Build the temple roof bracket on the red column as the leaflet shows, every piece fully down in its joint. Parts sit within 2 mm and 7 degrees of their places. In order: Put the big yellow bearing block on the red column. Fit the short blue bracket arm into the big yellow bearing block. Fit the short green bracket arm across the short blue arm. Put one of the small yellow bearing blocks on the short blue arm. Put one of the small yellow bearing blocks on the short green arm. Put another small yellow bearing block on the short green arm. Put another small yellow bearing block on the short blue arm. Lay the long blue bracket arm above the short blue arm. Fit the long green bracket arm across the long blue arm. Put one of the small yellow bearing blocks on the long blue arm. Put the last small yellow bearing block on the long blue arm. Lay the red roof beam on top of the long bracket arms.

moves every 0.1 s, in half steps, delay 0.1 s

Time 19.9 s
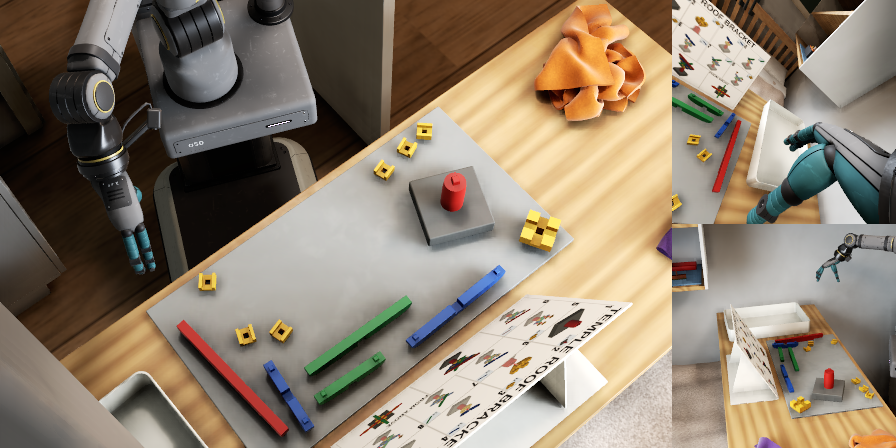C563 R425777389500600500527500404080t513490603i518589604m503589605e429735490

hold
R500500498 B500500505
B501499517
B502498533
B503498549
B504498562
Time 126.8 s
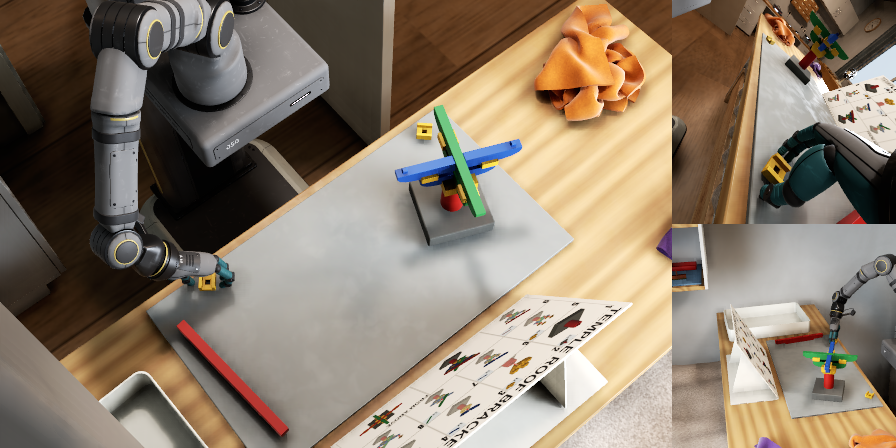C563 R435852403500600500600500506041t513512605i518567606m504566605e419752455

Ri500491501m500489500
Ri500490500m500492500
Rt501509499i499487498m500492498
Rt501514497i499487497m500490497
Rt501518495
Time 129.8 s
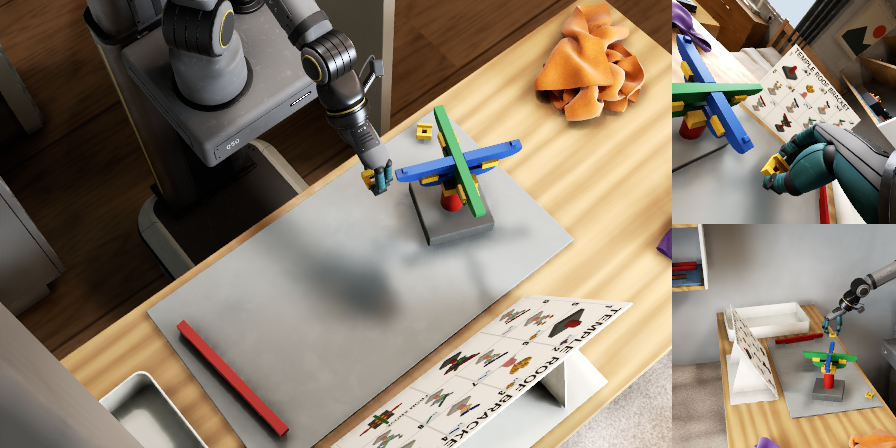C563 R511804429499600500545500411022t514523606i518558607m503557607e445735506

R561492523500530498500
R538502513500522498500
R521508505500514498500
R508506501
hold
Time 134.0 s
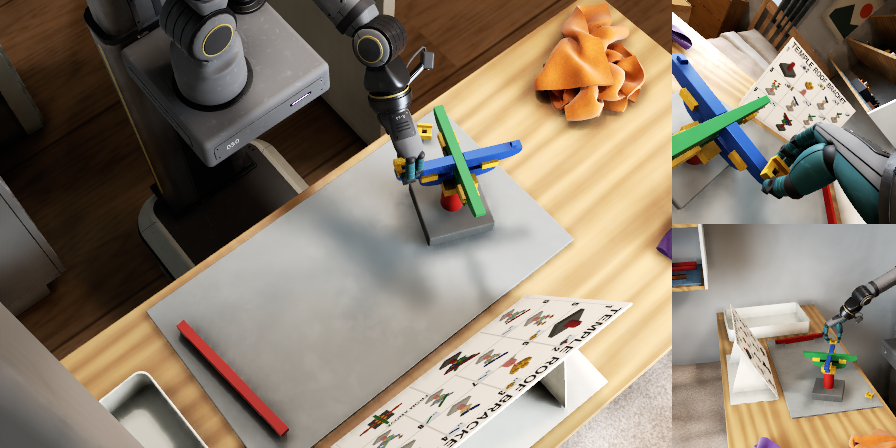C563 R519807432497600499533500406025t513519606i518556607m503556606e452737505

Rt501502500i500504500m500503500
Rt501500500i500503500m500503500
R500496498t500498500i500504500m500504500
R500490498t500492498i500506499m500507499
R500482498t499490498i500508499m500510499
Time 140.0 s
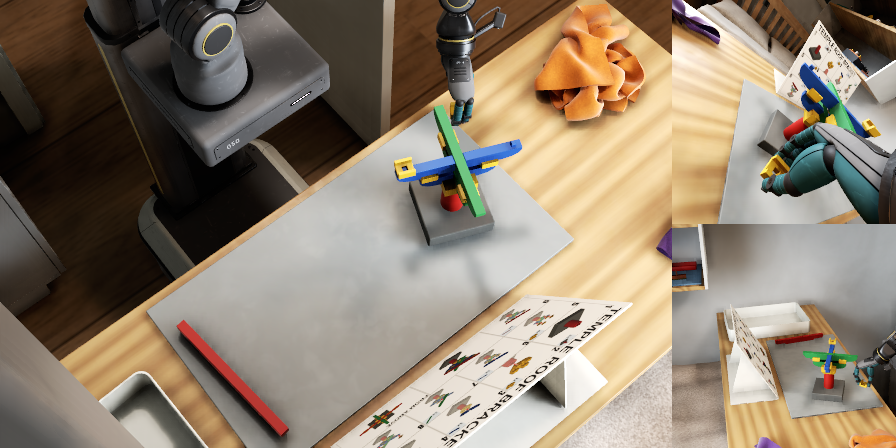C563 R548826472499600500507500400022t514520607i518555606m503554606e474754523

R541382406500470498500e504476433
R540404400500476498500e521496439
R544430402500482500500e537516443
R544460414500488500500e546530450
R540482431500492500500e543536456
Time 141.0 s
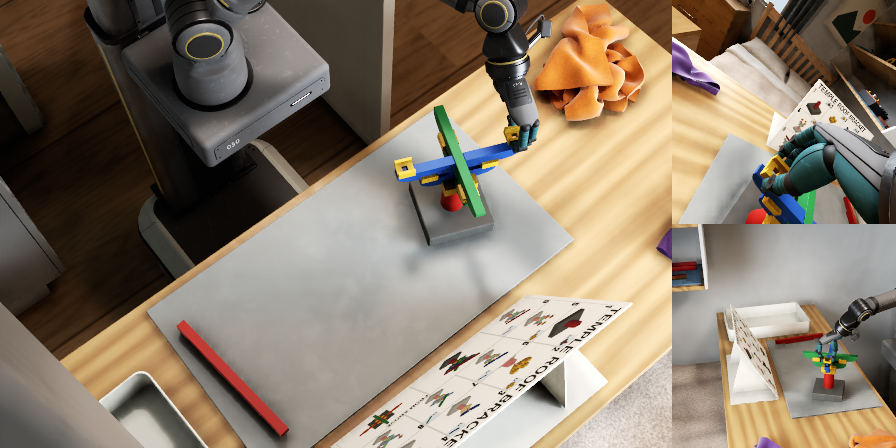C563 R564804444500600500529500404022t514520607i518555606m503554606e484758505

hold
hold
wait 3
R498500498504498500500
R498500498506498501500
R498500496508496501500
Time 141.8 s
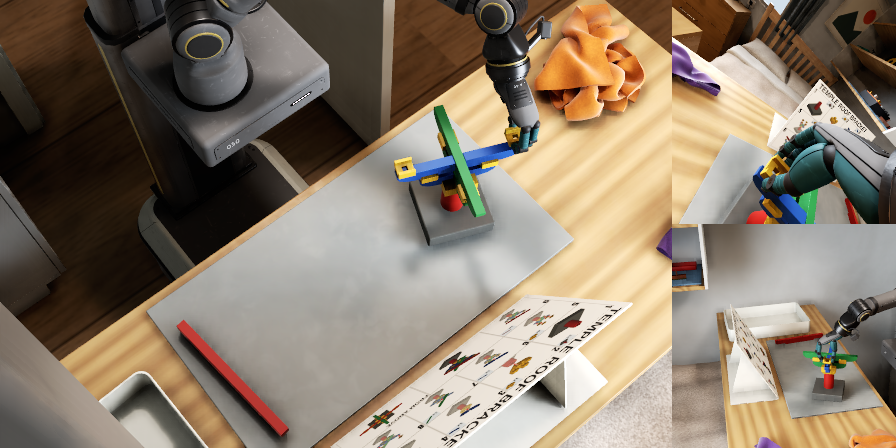C563 R564804444500600502530502405022t514520607i518555606m503554606e484758505

R500502496508496501500
R500504498e504506501
R500506498
R498508498
R498512498
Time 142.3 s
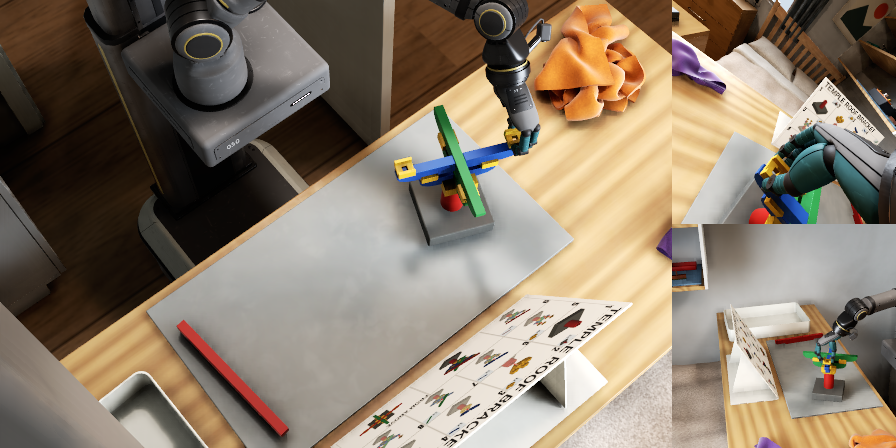C563 R564805444499600505532505405022t514520607i518555606m503554606e485759504

R498510498
R498508498
hold
hold
hold
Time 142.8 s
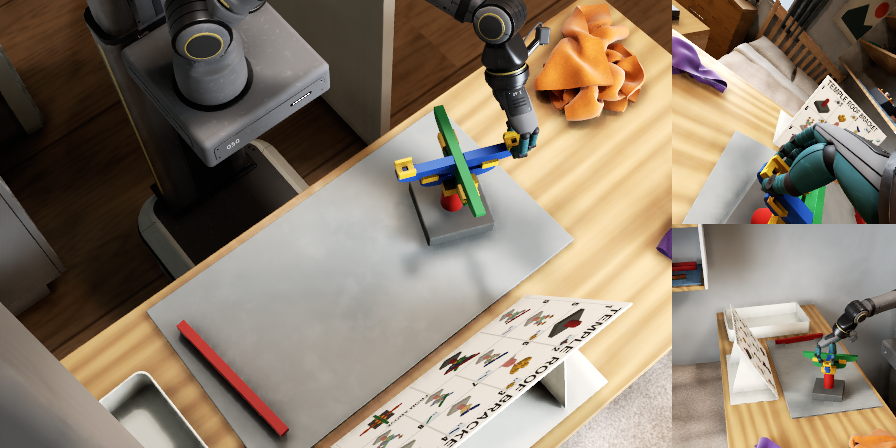C563 R563807444499600505532505405022t514520607i518555606m503554606e485759505

Rt497507498i500492498m501500500
Rt499502500i500497500m500499500
R498500498500500498500t501500500i500501500m500499500
Rt502500500i500502500m500500499
R498498498t501500500i500503500m500501500
R500494498t500499500i500503500m500502500
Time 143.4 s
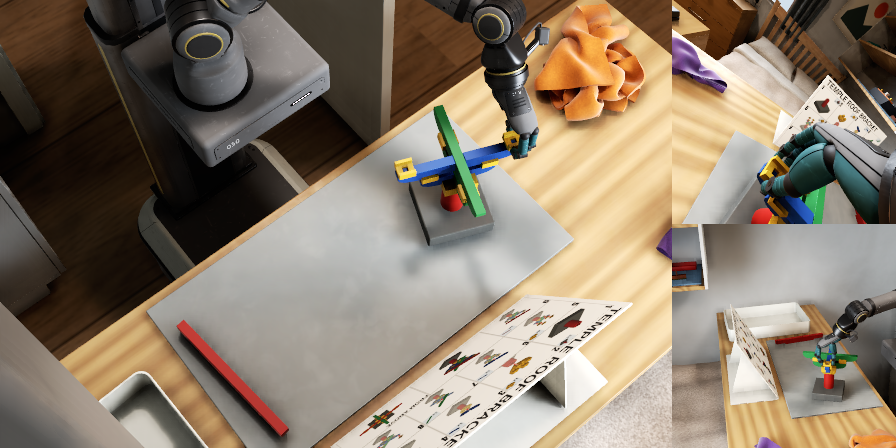C563 R563807444500600505532505405026t514517607i519557607m503556606e485759505

R500484498500500502500t500495499i500505500m500505500
R496478497500502502500t500494498i499508499m500510499
R482476488500504500500t499494498i499508499m500510499
R465480474500508500500t499498499i499505499m500506500
R434490456500514500500m500501500
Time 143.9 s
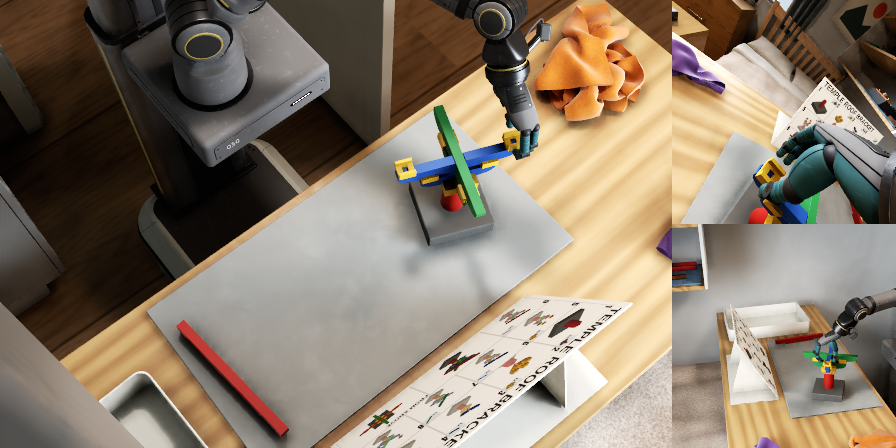C563 R562804443499600505530505405041t513511605i518565606m503566605e484758505

R406502437498520500500t500501500i500499500
R384514424498528500500t500501500i500499500
R371520415498532500500e466466500
R368528411498536500500e473474491
R368534409498536500500
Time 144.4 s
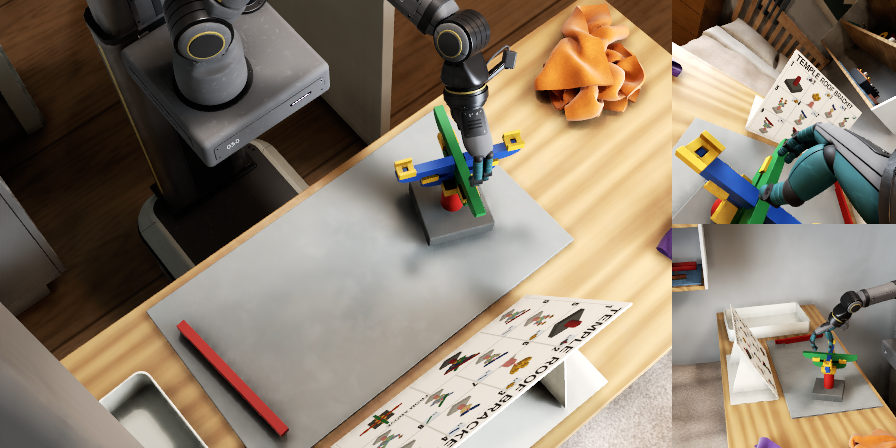C563 R540806428501600504513504401041t513512605i518566605m503566605e476750505

R370540409498540502500
R372544409498542502500
R374550409498546502500
R376554408498546500500
R376556408498546502500
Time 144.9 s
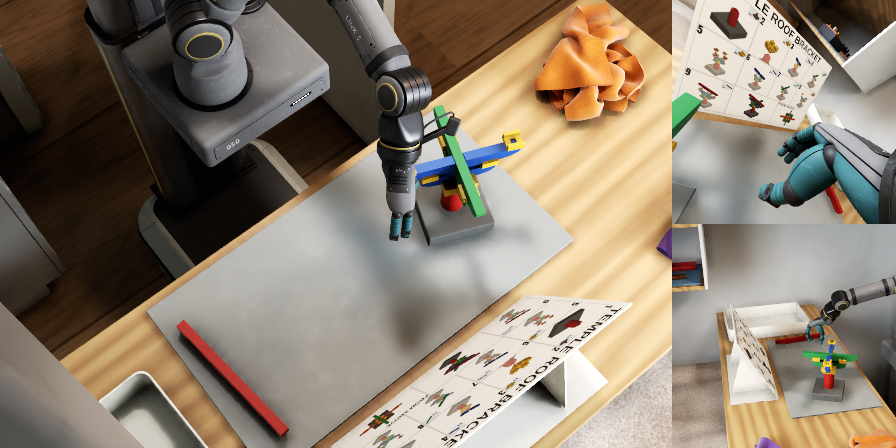C563 R512815409501600503481503402040t513512605i518565605m503566605e478751500

R376556410498542502500e523526439
R376556410498538502500e517526429
R378554408498534500500e511528422
R378552408498532500500e508532414
R376552408498528500500e499534409
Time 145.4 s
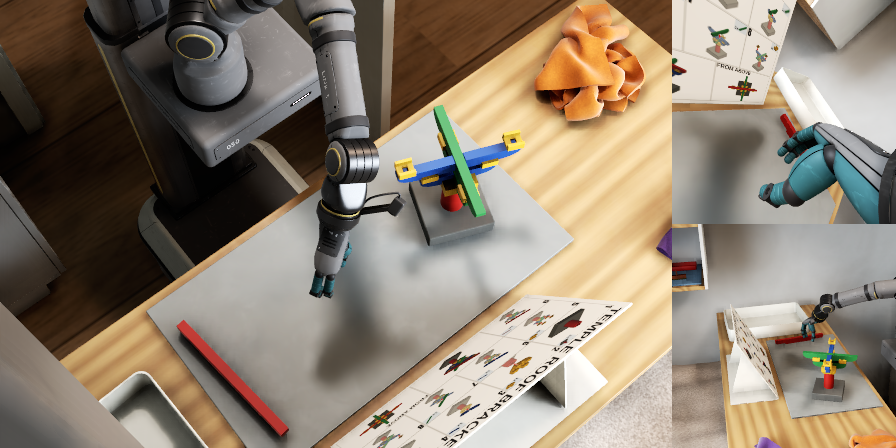C563 R485827389501600502453502412040t513512605i518565605m503566605e482758484

R374550409498526502500e490538404
R376548410498524500500
R385544415498522500500
R398540424498520500500e480552418
R416534440498516500500e488558435
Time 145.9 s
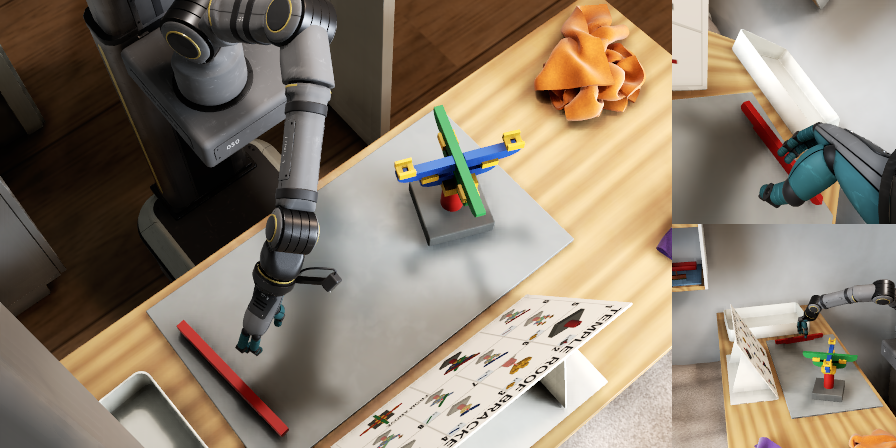C563 R458838369500600501437501423040t513512605i518565605m503566605e478767463

R436526453498514500500e504570453
R460518471498510500500e511562472
R480510482498508500500e512548486
R493506493e510528497
Re504510500
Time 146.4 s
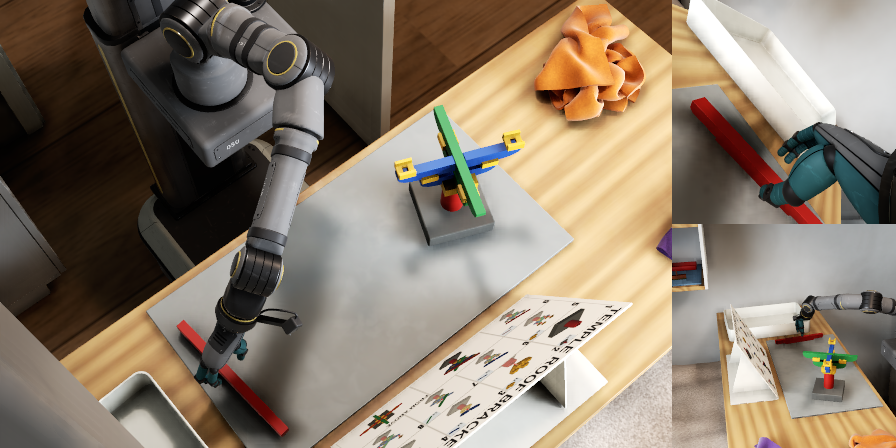C563 R447843361500600500430500429040t513512605i518565605m503566605e479779457

hold
hold
hold
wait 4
R500508500t500501500i500499500m501499500
R500518500t500509498i500494499m501497499
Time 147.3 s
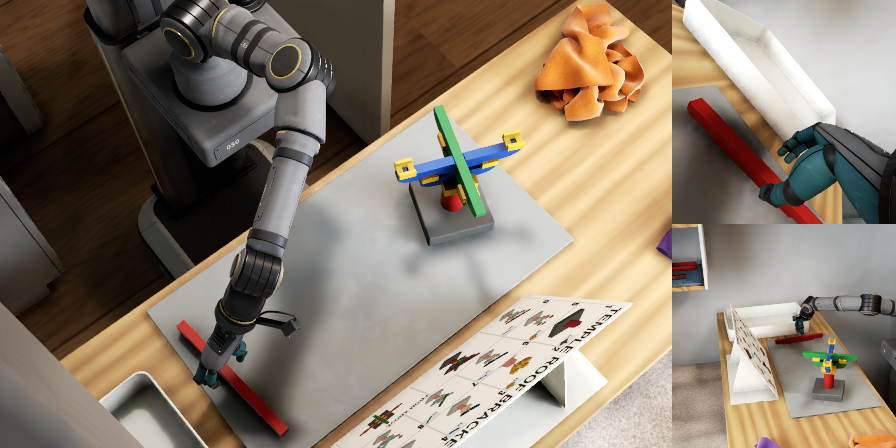C563 R447843361500600500429500429040t513512605i518565605m503566605e479779457

R500530500t500502500i500497500m500498500
R500534500t500506499i500496500m500498500
R500530500t501516497i500490498m500494499e508526497
R500522500t500502500i500498500m500499500e508524499
R500512500t499496500i500503500e504514498
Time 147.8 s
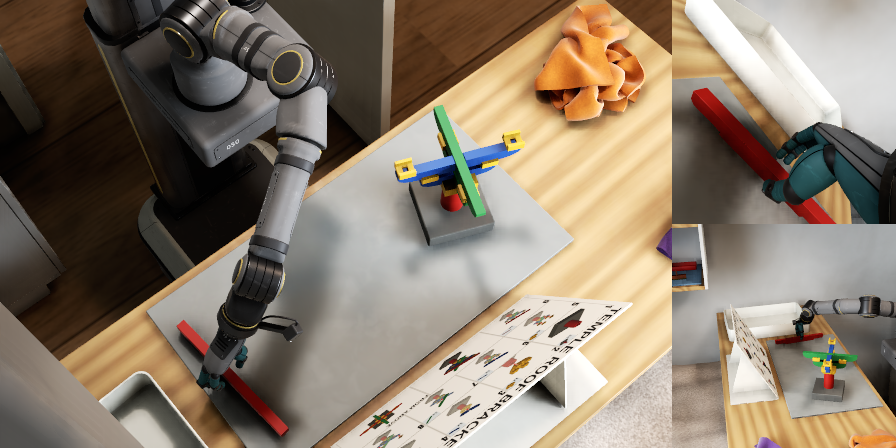C563 R447849361500600500429500429021t513524603i517556604m504561605e480783456

Rt499491502m500502501
Rt500495501
hold
hold
Rt501514500i501492501m500490500
Rt501517499m500491501
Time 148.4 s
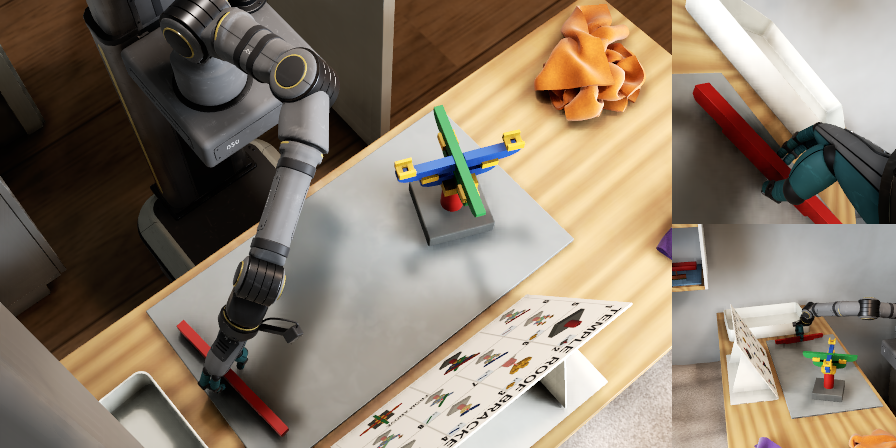C563 R447851361500600500429500429032t513517605i518562605m503562605e480784456

Rt502517499i501492501m500491501
Rt501511498i499489498m500491499
Rt502515496i499488497m500489498
Rt502521493i499487496m500488497
Rt502525491m500487496
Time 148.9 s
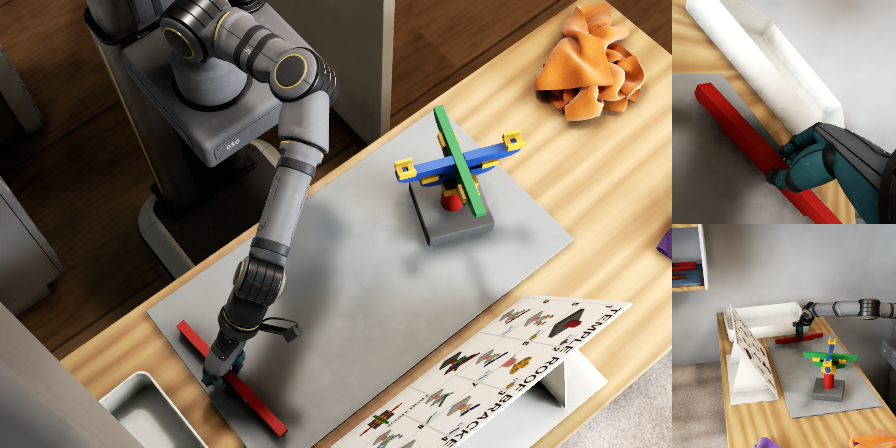C563 R447851361500600500429500429011t514529606i518552606m503552607e480784456

Ri499489497m501487495
Rt501526490
Rt500527489
hold
hold
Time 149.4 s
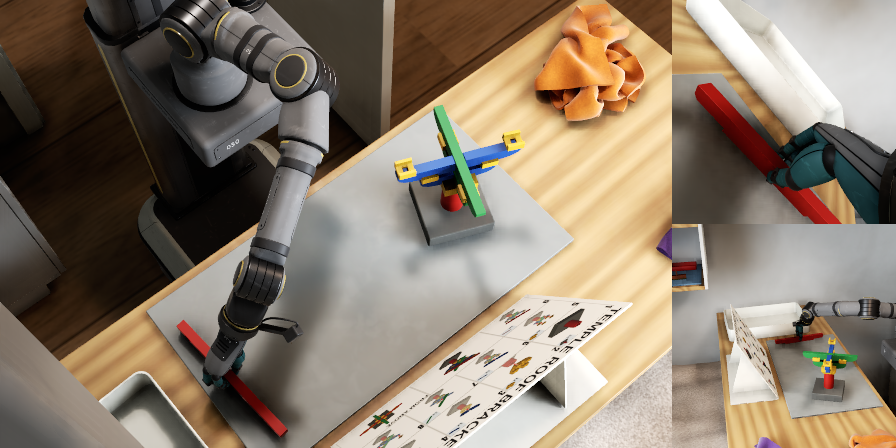C563 R447850361500600500430500429010t513530606i518553607m504552608e480783456

R500488500
R502472504
R518448516500494500500
R538430532500488502500
R567418552500480502500
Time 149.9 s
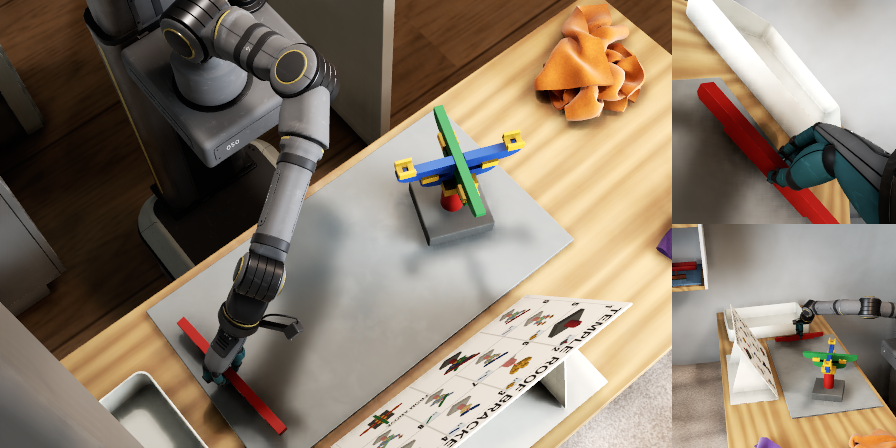C563 R449845363500600500431500428010t513530606i518553607m504553608e482779460

R585416570500474500500
R599418583500468500500
R603422586500466500500
R607424588500464500500
R607426588502462500500
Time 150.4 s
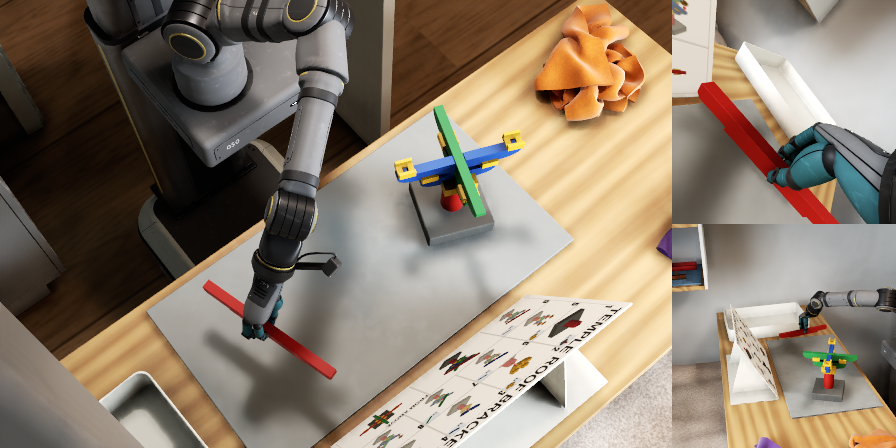C563 R469827379500600499448499415010t513530606i518553607m504553608e487765482

R606428590502458500500
R606428590502456500500
R606428590502456500500
R606430590502456500500
R608434591502456500500
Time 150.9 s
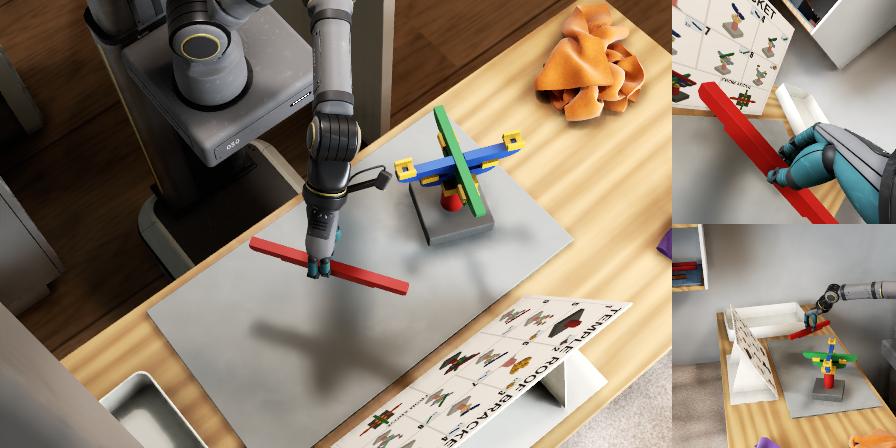C563 R492812398500600499477499403010t513530606i518553607m504553608e482755503

R608440593500458500500
R612446593500462500500
R614452595500466500500
R616460594502470500500
R614468593502472500500
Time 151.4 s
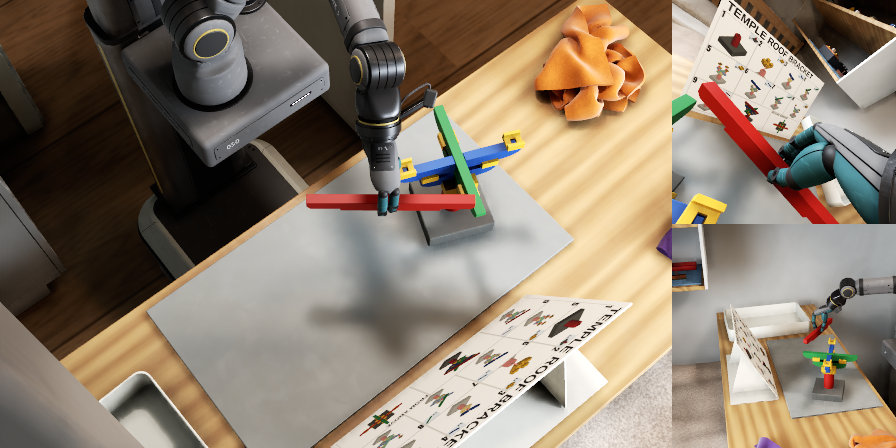C563 R517800419500600499506499400010t513530606i518553607m504553608e476753516

R607482586502476500500
R594494575500478500500
R572510558500482500500
R549520540500484500500
R527524521502490500500
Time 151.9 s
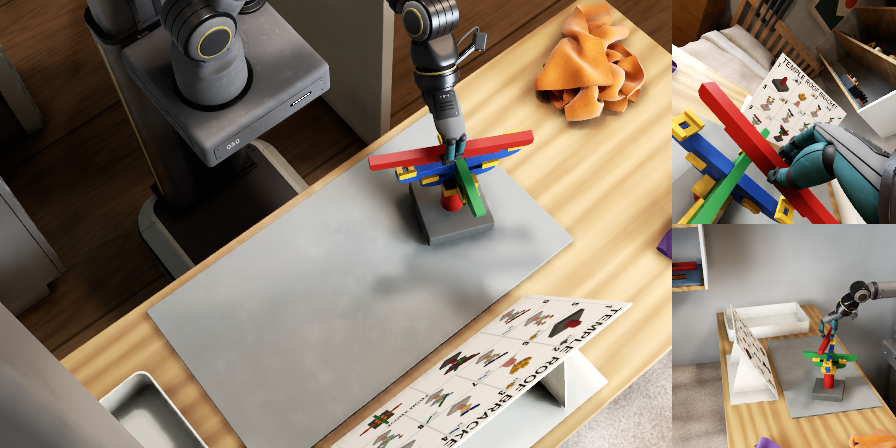C563 R538798436500600499523499403010t513530606i518553607m504553608e477755520

R513520508502494500500
hold
R500504498500498498500
hold
hold
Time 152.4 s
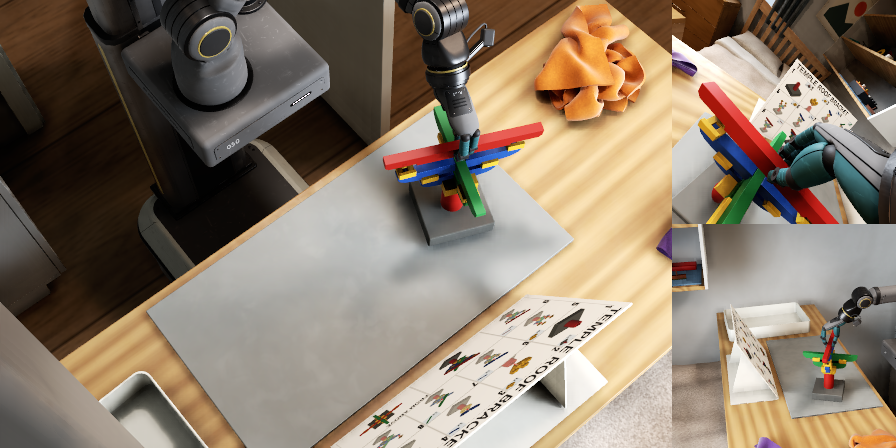C563 R540801438500600500527500404010t513530606i518553607m504553608e477756520

hold
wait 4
R496500497
hold
hold
hold
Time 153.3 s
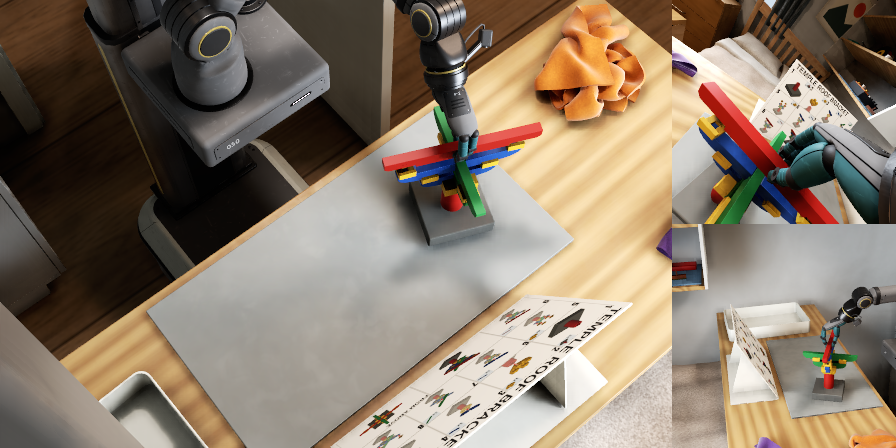C563 R540801438500600500527500404010t513530606i518553607m504553608e477755521

R500498498
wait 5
R498500498496496500500
R496500500494494501500
R496500500492492501500
R496504500494494501500
R498508500
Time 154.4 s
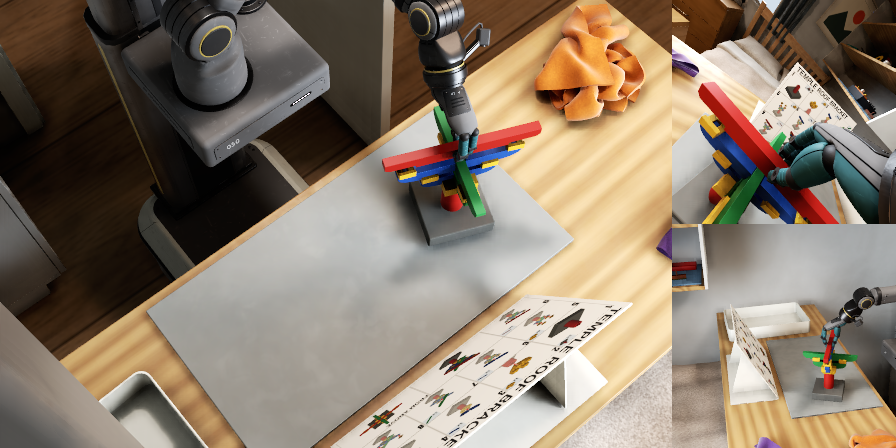C563 R540801438500600496531496405010t513530606i518553607m504553608e476755522

R498512500
R498514498
R498514498
R500510496500502500500
R500508498
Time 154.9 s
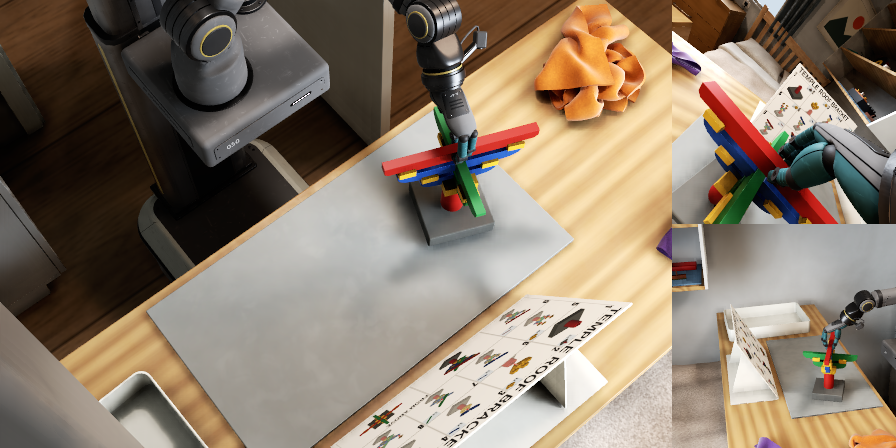C563 R540804438500600495531496405010t513530606i518553607m504553608e477756523

R500506496
R500504498500502500500
hold
hold
hold
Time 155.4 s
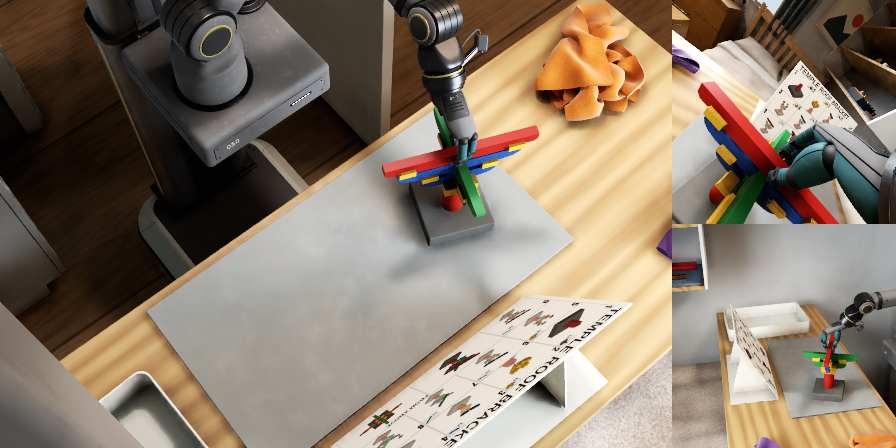C563 R540805438500600495530495405010t513530606i518553607m504553608e477757523

R498500498500500498500t498504498i500493498m500492497
Rt500501500i500499500m500499500
Rt500499500i500501500m500501500
Ri500503500m500503500
Rt500500499i500503500m500503500
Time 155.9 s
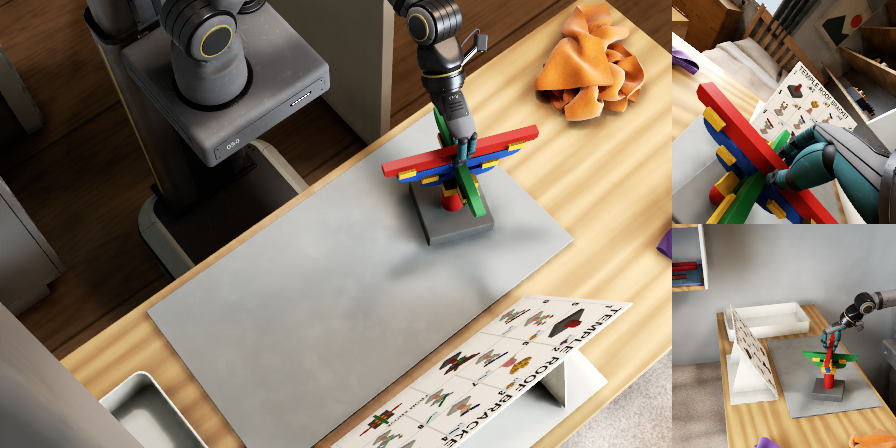C563 R540805438500600495530495405014t513528606i518555607m503554608e477757523

Rt500498500i500503500m500503500
R500488498t500492499i500505499m500505498
R498472498t500489499i499509499m500507498
R488444501t500486499i499512499m500511498
R477422509t500486499i500513499m500512498
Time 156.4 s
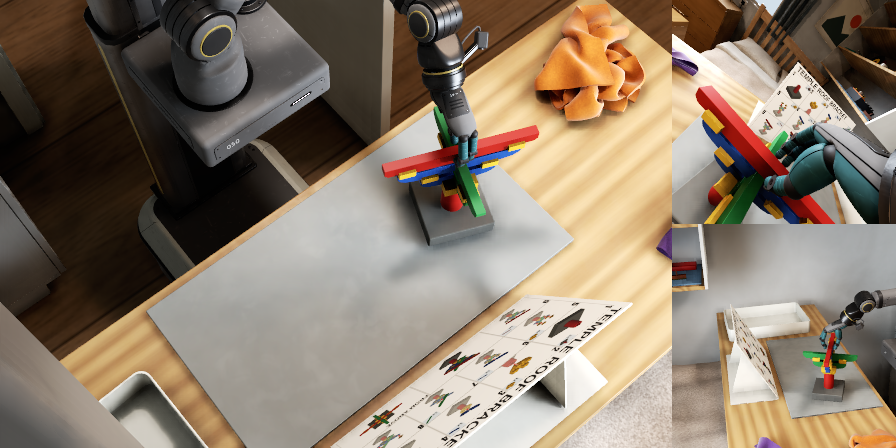C563 R539801438500600495530495405033t513518605i518564606m503563606e476756523

R460416519i500507500
R447424527i500502500
R445442529m500501500e456484532
R451458526
R464474519
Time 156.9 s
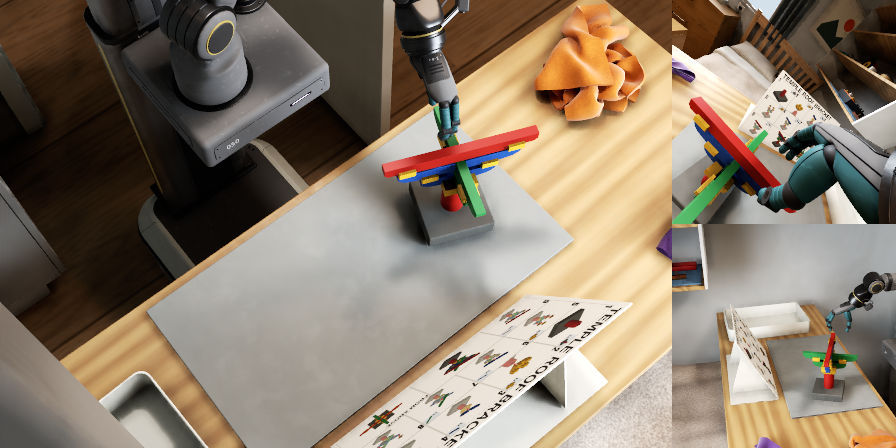C563 R530786444501600495530495405050t513508604i518571606m503571605e467751528

R477486511
R488492503
hold
hold
hold
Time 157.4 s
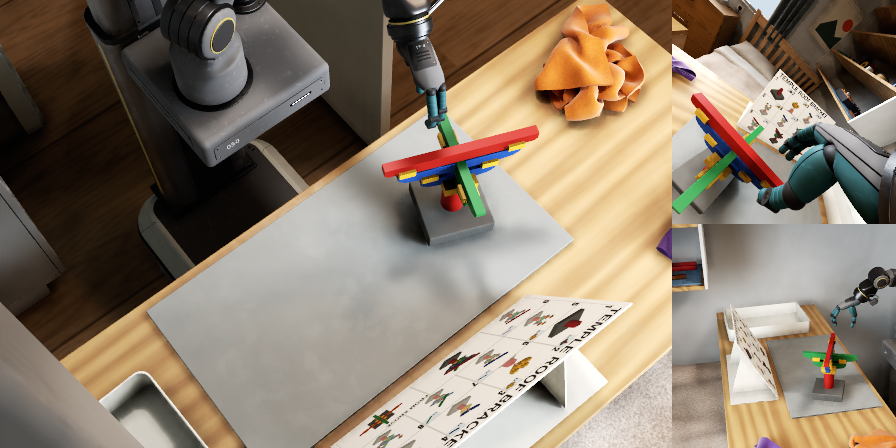C563 R527784446500600495530495405050t513508604i518571606m503571605e464750530

hold
hold
hold
hold
hold
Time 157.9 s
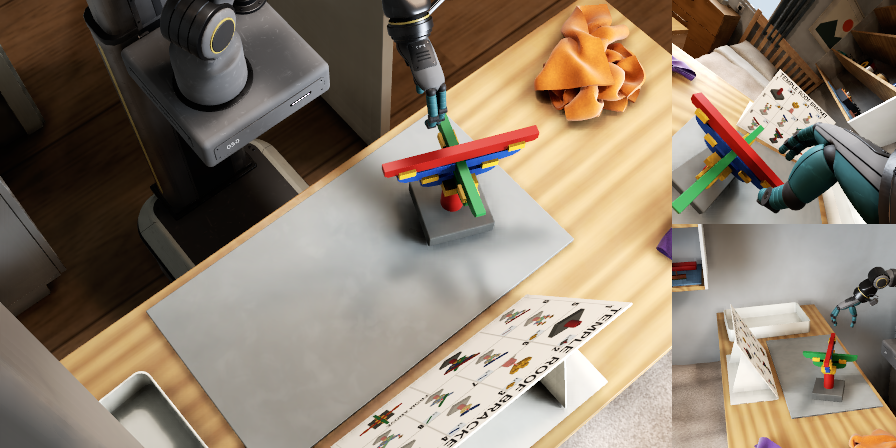C563 R527784446500600495530495405050t513508604i518571606m503571605e464750530

hold
hold
hold
hold
hold
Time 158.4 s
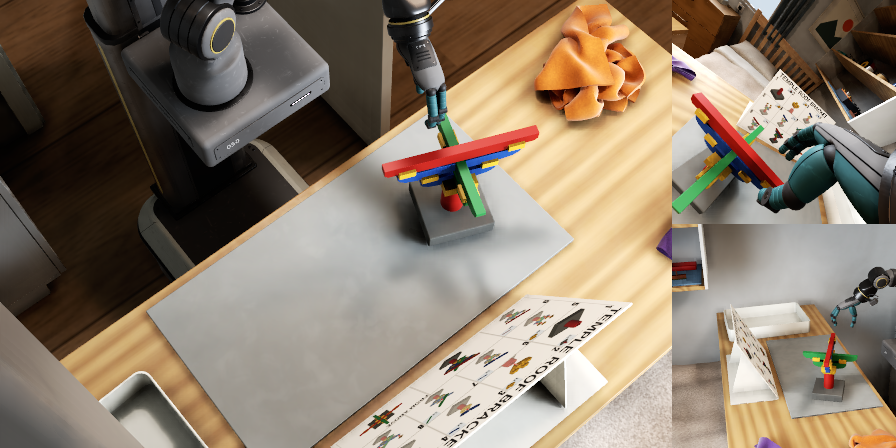C563 R527784446500600495530495405050t513508604i518571606m503571605e464750530

done
